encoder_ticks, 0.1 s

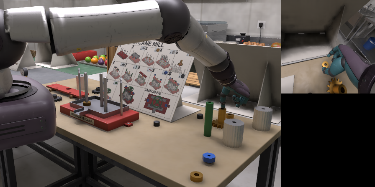R joints 18 84 53 47 -83 29 69, 836 57 51, 14 35 -93, 92 -38 0, 27, tips 15 18 124, 15 76 125, 6 43 74, -10 40 66, -21 39 59. Torso joints 780. Base. Camera -14 -616 391, 53 80 -28, 83 -55 1
2248,3007,2649,2587,1099,2381,2836,27,15,18,124,15,76,125,6,43,74,-10,40,66,-21,39,59,780,0,0,2048

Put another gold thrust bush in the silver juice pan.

2237,3036,2634,2566,1093,2359,2841,27,15,18,124,15,77,125,6,43,74,-10,40,66,-22,39,59,780,0,0,2048
